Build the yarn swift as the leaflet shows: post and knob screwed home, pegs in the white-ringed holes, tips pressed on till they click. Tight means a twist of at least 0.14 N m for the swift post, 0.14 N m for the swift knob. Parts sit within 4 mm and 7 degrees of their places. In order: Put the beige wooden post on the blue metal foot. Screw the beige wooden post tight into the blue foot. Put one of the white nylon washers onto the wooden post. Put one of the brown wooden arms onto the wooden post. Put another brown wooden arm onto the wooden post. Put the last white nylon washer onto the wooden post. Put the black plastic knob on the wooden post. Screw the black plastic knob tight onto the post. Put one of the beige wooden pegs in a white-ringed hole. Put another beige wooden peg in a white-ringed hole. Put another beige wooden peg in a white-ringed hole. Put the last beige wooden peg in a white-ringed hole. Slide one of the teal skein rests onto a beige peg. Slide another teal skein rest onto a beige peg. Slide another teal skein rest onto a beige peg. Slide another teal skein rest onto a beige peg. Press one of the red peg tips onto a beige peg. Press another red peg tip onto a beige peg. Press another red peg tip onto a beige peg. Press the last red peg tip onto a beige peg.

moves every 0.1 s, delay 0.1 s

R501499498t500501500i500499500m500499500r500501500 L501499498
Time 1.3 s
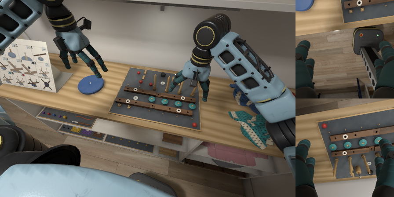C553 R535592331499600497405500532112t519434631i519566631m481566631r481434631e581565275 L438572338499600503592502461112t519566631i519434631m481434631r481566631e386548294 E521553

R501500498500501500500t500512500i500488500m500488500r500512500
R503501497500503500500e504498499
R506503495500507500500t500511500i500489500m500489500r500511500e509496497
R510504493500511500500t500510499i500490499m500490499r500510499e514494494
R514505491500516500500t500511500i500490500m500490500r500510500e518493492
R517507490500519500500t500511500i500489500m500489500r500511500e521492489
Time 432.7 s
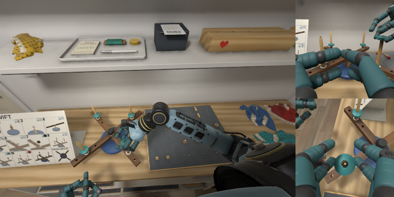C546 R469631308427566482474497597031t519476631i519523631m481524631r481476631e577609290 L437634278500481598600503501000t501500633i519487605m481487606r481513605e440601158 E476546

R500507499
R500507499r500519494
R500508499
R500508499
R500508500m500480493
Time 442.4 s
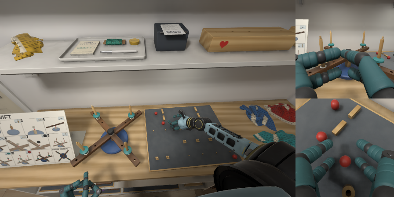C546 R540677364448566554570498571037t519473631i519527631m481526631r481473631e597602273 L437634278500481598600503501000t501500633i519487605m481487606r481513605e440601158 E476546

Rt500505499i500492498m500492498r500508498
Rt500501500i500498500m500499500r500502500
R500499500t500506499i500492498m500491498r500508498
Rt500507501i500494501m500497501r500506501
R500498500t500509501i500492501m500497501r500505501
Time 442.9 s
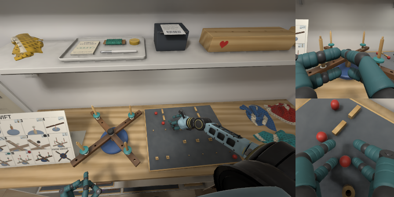C546 R540677364448566554570498571025t519479630i519520630m481520630r481480630e597602273 L437634278500481598600503501000t501500633i519487605m481487606r481513605e440601158 E476546

Rt500503501i500498501m500498501r500502501
Rt500503500i500497500m500502500r500497500
Rt500507497i500490496m500488496r500512496
Rt500515493i500478489m500476489r500524489
Rt500520490i500472484m500468484r500532484
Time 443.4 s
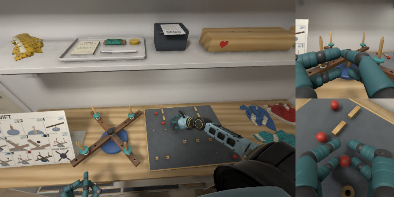C546 R540676364448566554570498571007t519488630i519511629m481517630r481483630e597602273 L437634278500481598600503501000t501500633i519487605m481487606r481513605e440601158 E476546

Rt500513493i500481489m500472485r500528485
Rt500508496i500487494m500475488r500525488
Rt500506497i500490495m500477489r500523489
Rt500505498i500491496m500479491r500521491
Rt500505498i500492496m500480491r500520491
Rt500505498i500493497m500481492r500519492
Rt500504498i500494497r500518492
R500498500m500482493r500518493
R500494500m500483493r500517493
R500487500t500503499i500495498
R499477499
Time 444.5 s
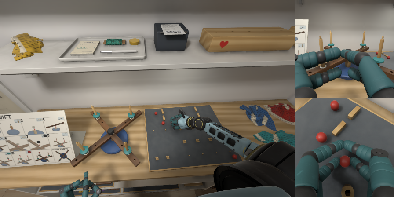C546 R541676364448566554570498571000t519493628i519505627m481516631r481484630e597601273 L437634278500481598600503501000t501500633i519487605m481487606r481513605e440601158 E476546

R497469498500497500500
R494464494500493500500m500484494r500516494
R488462490501489500500i500496498
R480462483500486500500t500503499
R472464478500484500500m500485494r500515494
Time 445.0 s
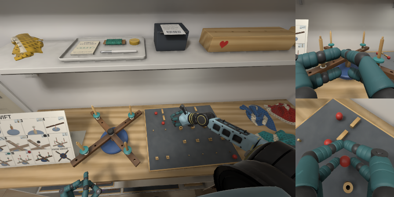C546 R539665363445566552567497574000t519492628i519505627m481517631r481484631e602596273 L437634278500481598600503501000t501500633i519487605m481487606r481513605e440601158 E476546

R466465473500483500500i500497498
R461467469500483500500t500502499i500497499
R459468466500483501500m500486495r500514495
R460469466500483501500i500497499
R462470467500483501500
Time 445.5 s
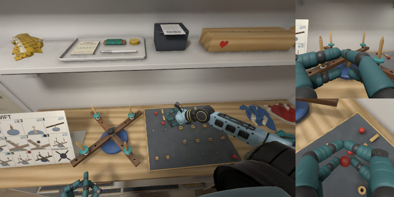C546 R529653354437566541552497585000t519492628i519505627m481517631r481484631e606589275 L437634278500481598600503501000t501500633i519487605m481487606r481513605e440601158 E476546

R465470468500483500500i500498499r500513495
R466470468500482500500m500487495
R467470468500482500500
R468470467500482501500
R469471466500482501500m500486495
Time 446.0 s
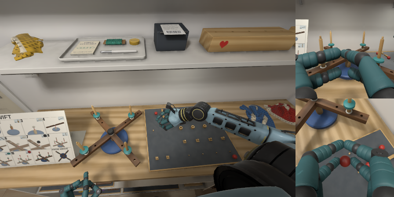C546 R513641341429566525530496595000t519492628i519506627m481517631r481484631e607586278 L437634278500481598600503501000t501500633i519487605m481487606r481513605e440601158 E476546

R469472465499482501500
R468473465499481500500i500497499r500514495
R467476465500481500500
R465479466500482500500
R464483467500482501500
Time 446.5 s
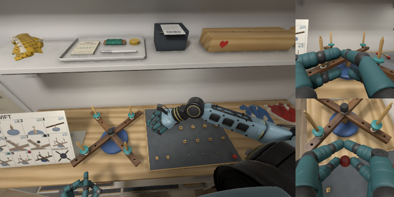C546 R501630328425566507506497600000t519492628i519505627m481517631r481484631e605585283 L437634278500481598600503501000t501500633i519487605m481487606r481513605e440601158 E476546

R462486469500483501500i500498499m500487495r500513495
R460488470500484501500t500501499
R459490472500486500500
R460492475499487500500
R465494479500489500500t500503499i500496498m500485494r500514494
